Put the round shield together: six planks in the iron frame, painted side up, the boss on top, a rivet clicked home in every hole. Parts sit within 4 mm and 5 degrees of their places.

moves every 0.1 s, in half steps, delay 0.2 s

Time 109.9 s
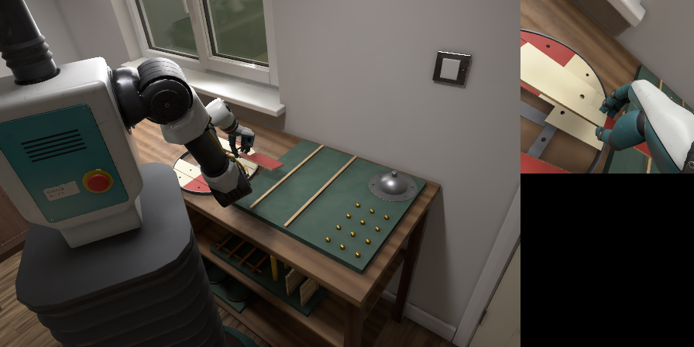C537 R464680520491599489565514575019t516530624i524564625m506564625r490543556l478542551e465641427

R391524517495500503500
R401532514497500504500
R422540512
R443542508499500503500
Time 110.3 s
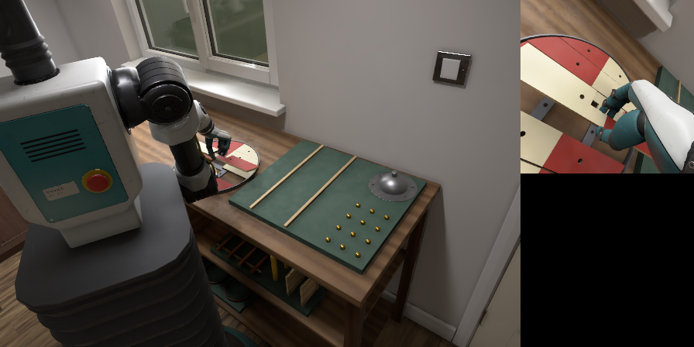C537 R439683524488598485564519575019t516530624i524564625m506564625r490543556l478542551e444642433

R470528503
R488510499
hold
hold
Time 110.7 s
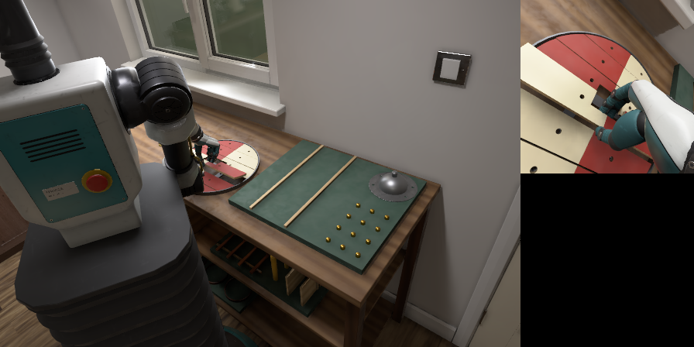C537 R429691526487598484564520574019t516530624i524564625m506564625r490543556l478542551e434640435

hold
hold
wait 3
R499504494499502498500
R497510490
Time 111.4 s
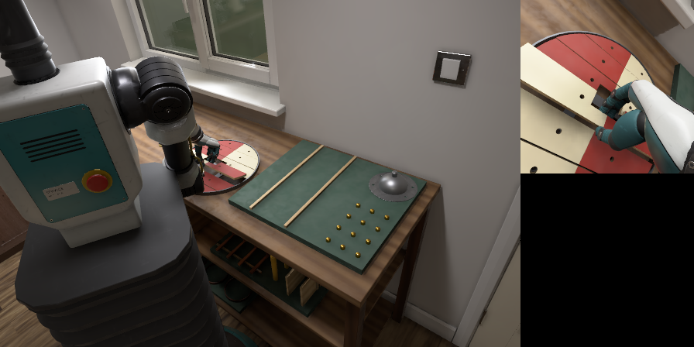C537 R429691526487598485564520574019t516530624i524564625m506564625r490543556l478542551e434640435

R495516491499502498500
R497516495
R499514498
R501508502
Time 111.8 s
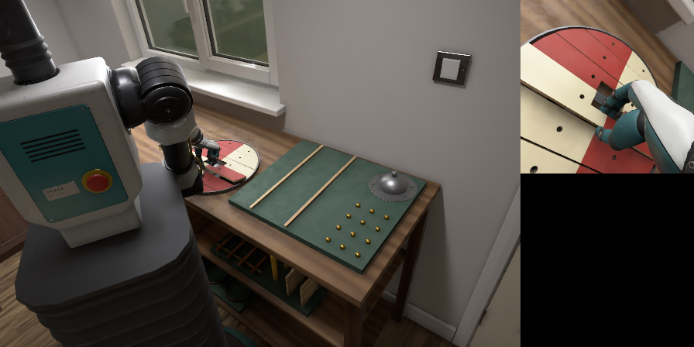C537 R429693524487598484565520574019t516530624i524564625m506564625r490543556l478542551e434640434

R501502502
hold
hold
hold
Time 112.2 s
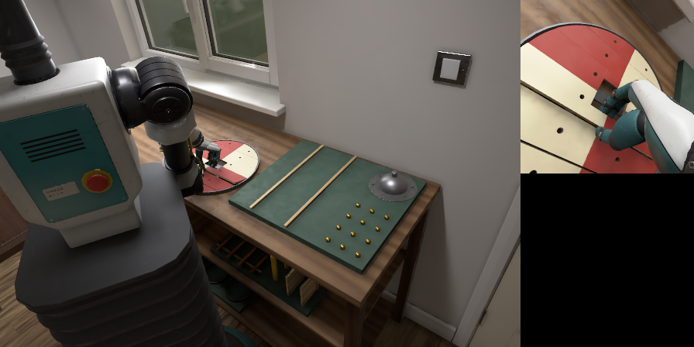C537 R429696525488598484565520574019t516530624i524564625m506564625r490543556l478542551e434640435

Rt501509498i499495499m500496499
Rt501500500i500499500m500499500
Rt500498500i500502500m500502500
Rt500496500i500504500m500504500
hold
Rr500499501l500499501
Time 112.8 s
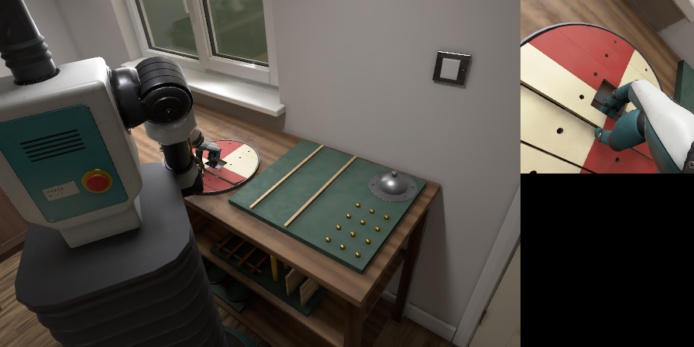C537 R429695525488598484565520574023t516528625i524565625m507566625r490543556l478542551e434640435

Rr500497503l500500503
Rr500498506l500499504
Rt499500500l501498506
Rr500500503
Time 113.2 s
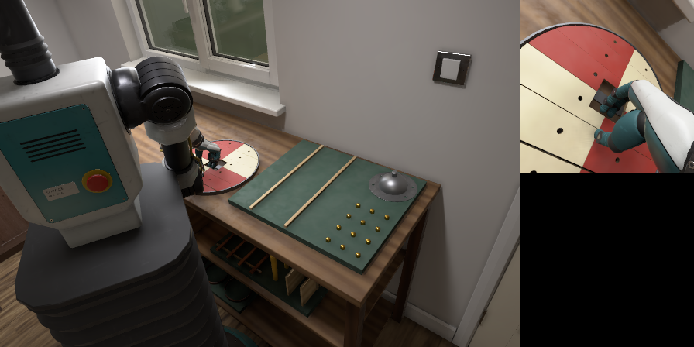C537 R429695525488598484565520574028t516525625i524568626m507568625r490540558l478542553e434640435

Rr500500502l500500502
Rr500500502l500500502
Rr500500502
R499494498t500502500i499499500m500499500r500500503l501499502
R499474498t501506498i499497499m500497499r500500501l501499500
R499452498t500501500i500499500m500499500r500500501
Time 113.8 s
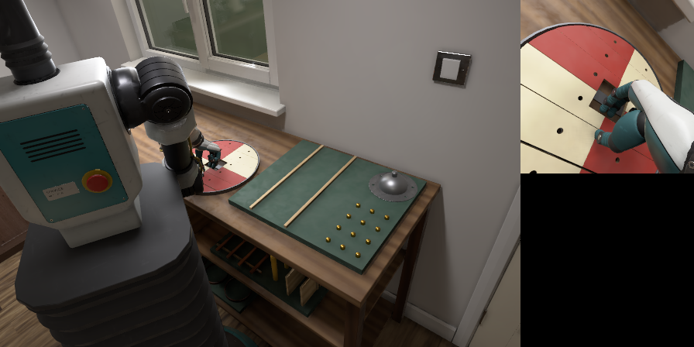C537 R429695525488598484565520574028t515525625i524568626m507568625r490540564l478540559e434640435

R499436498t500504499i500498499m500498499
R498436496t500507498i500497499m500497499r500501498l500500498
R498448496t501510498i499495499m499496499r500500497l501500497
R499464498r500500497
